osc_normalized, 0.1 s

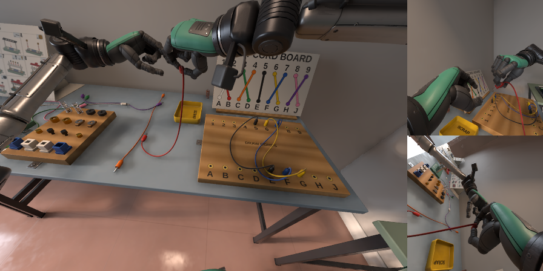R 579 -39 1045, 62 14 -77, 39 80 45, 2, tips 18 33 106, 18 56 109, 7 45 62, -10 43 56, -22 42 51. L 631 8 1040, -34 -80 -50, -47 61 -64, 12, tips 15 -27 125, 15 -66 126, 7 -43 74, -10 -40 66, -21 -39 60. Base. Camera 216 -18 1163, 70 -18 -69, -19 -98 6

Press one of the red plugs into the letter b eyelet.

[-0.018, -0.086, -0.009, 0.002, 0.111, 0.011, 1.00, 0.000, 0.000, 0.000, 0.000, 0.000, 0.000, 0.000, 0.000, 0.000, 0.000, 0.000, 0.000, 0.000, 0.000, 0.000, -0.003, 0.054, -0.058, 0.121, -0.016, 0.059, 0.74, 0.000, 0.000, 0.000, 0.000, 0.000, 0.000, 0.000, 0.000, 0.000, 0.000, 0.000, 0.000, 0.000, 0.000, 0.000, 0.000, 0.000, 0.000]
